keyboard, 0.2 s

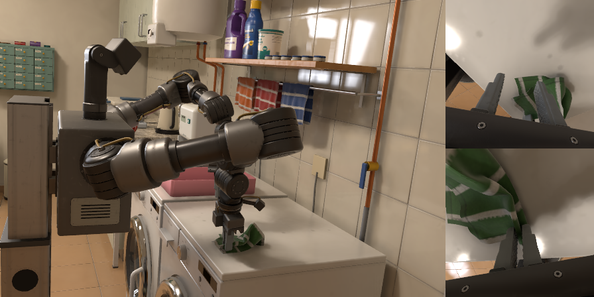R 55 497 1187, 3 97 25, 36 22 -91, 9. L 43 409 1390, 6 99 -15, 93 -11 -35, 44. Base. Camera 1375, 2 18 98, 100 -8 0

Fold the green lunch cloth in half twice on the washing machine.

R> f1 s1 x4 L> a6 f1 w3 q4
